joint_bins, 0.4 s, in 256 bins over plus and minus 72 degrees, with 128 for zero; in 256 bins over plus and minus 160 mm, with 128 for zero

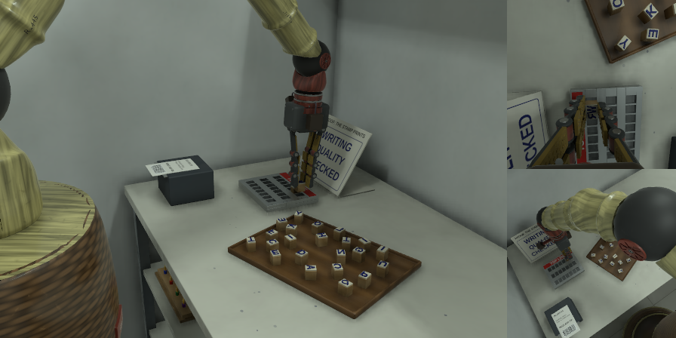R joints -37 43 24 67 1 49 109, 579 422 61, -6 -2 -100, -95 -29 6, 19. Torso joints 255. Base. Camera 330 -682 531, 11 92 -37, 99 -13 0

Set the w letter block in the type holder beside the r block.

128 129 129 128 128 126 128 18 128 128 128 128
